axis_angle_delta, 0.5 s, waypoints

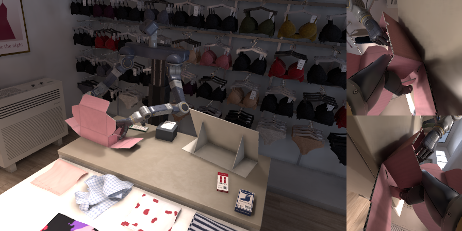R 639 -131 49, 80 1 -60, -2 100 0, 0, tips 15 38 124, 24 50 125, 4 49 123, -10 43 56, -22 42 51. L 630 92 38, 80 -1 -60, 1 100 0, 57, tips 15 -11 124, 21 -83 126, 4 -83 125, -12 -84 122, -28 -86 110. Base. Camera 1716 939 820, -84 -36 -41, -42 90 7

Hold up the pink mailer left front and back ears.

right position: -0.1 0.1 -0.9; rotation: -0.19 0.94 0.27 1.0; thumb: 1.2 3.0 -1.5; index: -0.4 -1.2 -0.5; middle: 0.1 -1.0 -0.6; ring: 0.0 0.0 0.0; little: 0.0 0.0 0.0
left position: 2.7 -0.1 -1.8; rotation: 0.01 1.00 -0.04 5.0; gripper: 5.8; thumb: 0.0 0.1 0.0; index: 0.0 0.0 0.0; middle: 0.0 0.1 0.0; ring: 0.0 0.0 0.0; little: 0.0 0.0 0.0
base: 0.0 0.0 0.0
